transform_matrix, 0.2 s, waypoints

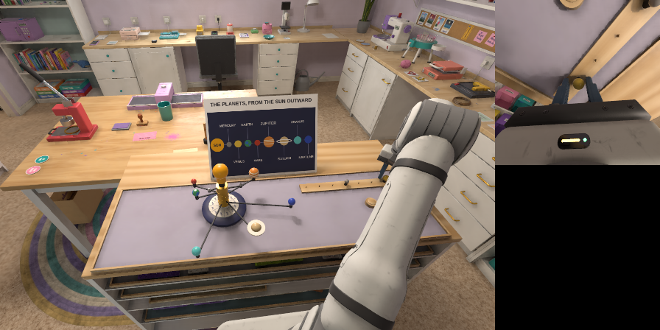R 553 -441 37, 0 0 -100, 73 68 0, 31. Base. Camera 7 140 658, 73 -8 -67, -11 -99 0
matrix: -0.683 0.731 0.004 0.553 0.731 0.683 -0.003 -0.441 -0.005 0.001 -1.000 0.037; gripper: 0.031
base: 0.000 0.000 0.000

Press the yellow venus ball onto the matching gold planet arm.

matrix: -0.682 0.731 0.005 0.554 0.731 0.682 -0.003 -0.441 -0.005 0.001 -1.000 0.037; gripper: 0.025
